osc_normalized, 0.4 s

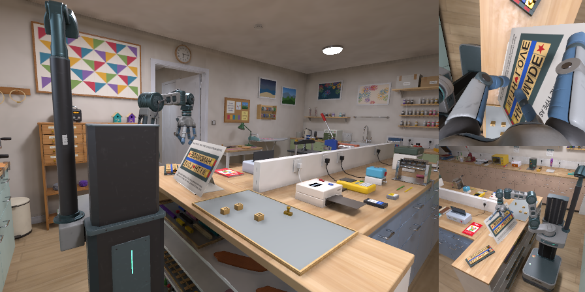R 265 -455 265, 0 0 -100, -60 -80 0, 20, tips 0 -20 157, 124 0 138, 0 20 158, -124 0 138. Base. Camera -937 173 417, 80 -59 -13, -59 -81 3

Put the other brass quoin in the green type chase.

[-0.381, -0.053, 0.122, 0.005, 0.009, -0.126, 0.74, 0.000, 0.000, 0.000, 0.000, 0.000, 0.000, 0.000, 0.000, 0.000, 0.000, 0.000, 0.000, 0.000, 0.000, 0.000]
